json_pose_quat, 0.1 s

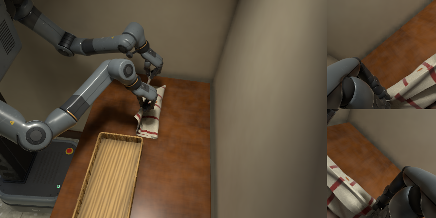R 632 -10 129, -10 0 -99, 99 4 -10, 0, tips 16 36 124, 24 49 124, 6 48 125, -13 47 121. L 646 174 123, -10 1 -99, -99 8 10, 0, tips 16 -36 125, 24 -50 125, 6 -48 125, -13 -48 121. Base. Camera 673 -698 943, 4 64 -77, 100 4 8
{"right": {"position": [0.632, -0.010, 0.129], "rotation": [0.036, -0.691, -0.721, 0.036], "gripper": 0.000, "thumb": [0.016, 0.036, 0.124], "index": [0.024, 0.049, 0.124], "middle": [0.006, 0.048, 0.125], "ring": [-0.013, 0.047, 0.121]}, "left": {"position": [0.646, 0.174, 0.123], "rotation": [0.033, 0.677, -0.734, -0.038], "gripper": 0.000, "thumb": [0.016, -0.036, 0.125], "index": [0.024, -0.050, 0.125], "middle": [0.006, -0.048, 0.125], "ring": [-0.013, -0.048, 0.121]}, "base": [0.000, 0.000, 0.000]}

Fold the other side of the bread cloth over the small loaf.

{"right": {"position": [0.641, -0.011, 0.129], "rotation": [0.038, -0.691, -0.721, 0.039], "thumb": [0.019, 0.059, 0.115], "index": [0.023, 0.036, 0.119], "middle": [0.006, 0.042, 0.122], "ring": [-0.013, 0.048, 0.121]}, "left": {"position": [0.653, 0.173, 0.124], "rotation": [0.037, 0.680, -0.731, -0.040], "thumb": [0.020, -0.064, 0.114], "index": [0.023, -0.036, 0.118], "middle": [0.006, -0.043, 0.122], "ring": [-0.012, -0.048, 0.121]}}
